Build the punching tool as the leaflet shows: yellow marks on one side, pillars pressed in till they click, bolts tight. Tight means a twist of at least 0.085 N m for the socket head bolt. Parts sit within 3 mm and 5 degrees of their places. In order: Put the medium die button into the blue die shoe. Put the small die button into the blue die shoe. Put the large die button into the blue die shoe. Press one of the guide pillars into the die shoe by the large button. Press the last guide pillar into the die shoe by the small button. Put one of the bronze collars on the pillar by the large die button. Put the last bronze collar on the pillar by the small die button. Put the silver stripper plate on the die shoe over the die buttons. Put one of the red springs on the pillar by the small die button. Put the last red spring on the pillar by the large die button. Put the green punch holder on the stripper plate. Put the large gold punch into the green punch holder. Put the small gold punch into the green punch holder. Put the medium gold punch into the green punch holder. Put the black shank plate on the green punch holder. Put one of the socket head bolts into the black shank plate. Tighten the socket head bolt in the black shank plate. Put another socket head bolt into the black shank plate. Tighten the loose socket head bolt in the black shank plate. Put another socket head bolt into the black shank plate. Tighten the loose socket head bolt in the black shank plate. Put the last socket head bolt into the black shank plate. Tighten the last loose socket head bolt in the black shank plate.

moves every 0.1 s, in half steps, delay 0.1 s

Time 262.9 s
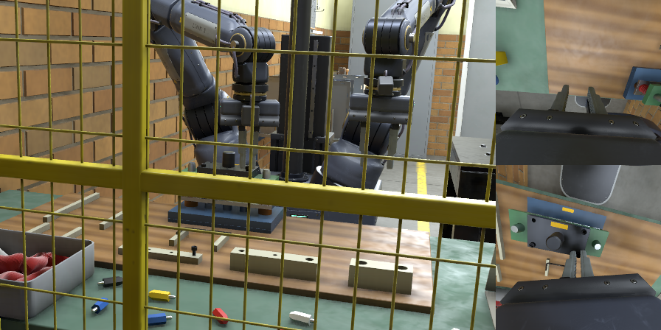C511 R503559548500600500599500485008e451480603 L563553532500600500404500526036e598468596

R498502502500618500500
R500502502500618500500
R500502502500618500500
R500502502500618500500
R500502502500618500500
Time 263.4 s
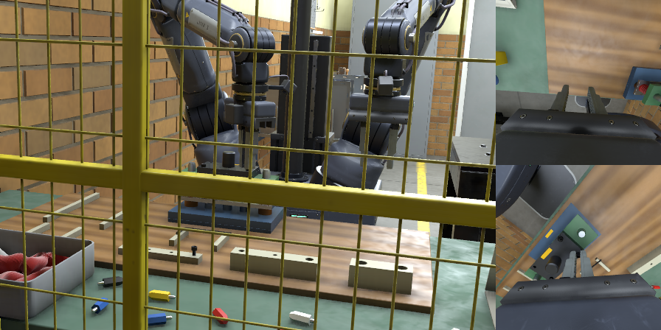C511 R503559548500600500538500408008e457475606 L563553532500600500404500526036e598468596

R500502502500620500500
R500502502500618500500
R500502502500620500500
R500502502500620500500
R500502502500622500500
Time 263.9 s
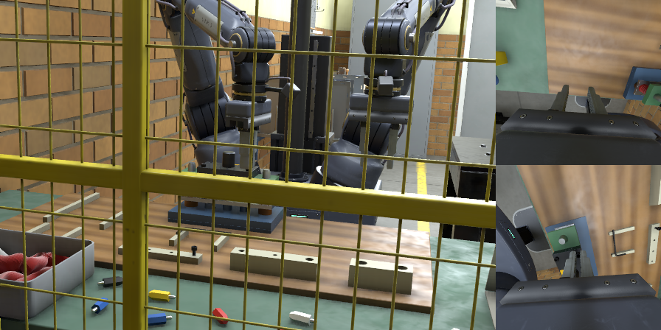C511 R503559548500600500439500421008e463472609 L563553532500600500404500526036e598468596

R500502502500618500500
R500502502500618500500
R500500502500620500500
R500500502500618500500
R500500502500618500500
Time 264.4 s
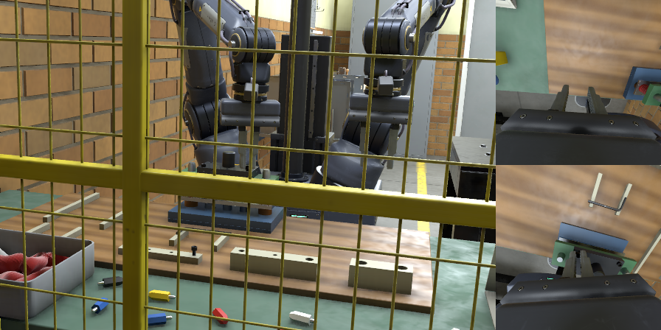C511 R503559548500600500401500513008e470470612 L563553532500600500404500526036e598468596

R498500502498616500500
R498500502498618500500
R498500502498620500500
R498500502500618500500
R498500502500620500500
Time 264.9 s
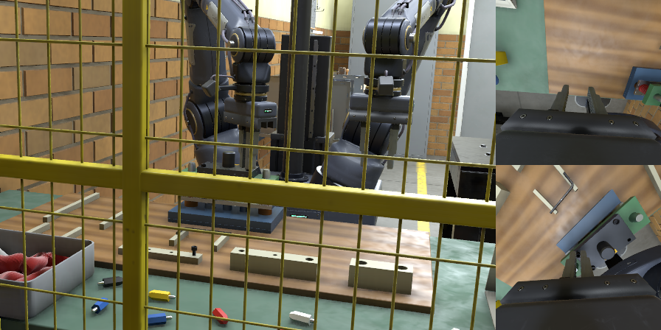C511 R504559548500600500451500587008e475468614 L563553532500600500404500526036e598468596

R498500502500618500500
R498500502500618500500
R498500502500608500515
R498500502498572500508
hold
